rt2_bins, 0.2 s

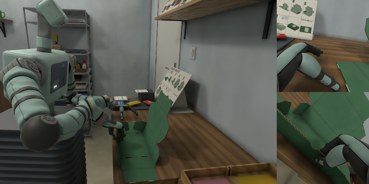R 406 -151 848, 14 2 -99, 98 15 14, 0, tips 13 31 104, 18 41 104, 7 41 105. L 438 184 821, 49 -70 -52, -86 -47 -17, 81, tips 13 11 103, 17 -88 105, 4 -90 105. Camera 490 -896 1276, 0 96 -27, 100 1 2

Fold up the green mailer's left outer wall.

0 130 128 133 129 135 128 253 128 128 128 128 128 128 128 128 128 128 128 128 128 128 128 0 128 128 128 128 128 128 128 128 128
